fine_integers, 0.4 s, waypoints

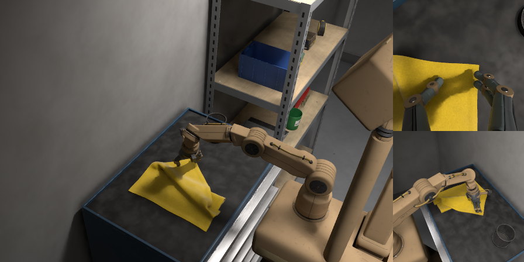R 542 17 27, 25 -27 -93, -57 -82 8, 52, tips 0 -34 122, 10 33 123, -10 33 123. Camera -66 1009 1176, 38 -66 -65, -85 -53 4
54162,1674,2670,27898,-8588,4833,5182,0,-3365,12237,967,3261,12295,-967,3254,12315

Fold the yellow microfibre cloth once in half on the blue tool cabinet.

54132,1669,1806,27895,-8597,4833,5190,0,-3397,12248,967,3309,12302,-967,3304,12323
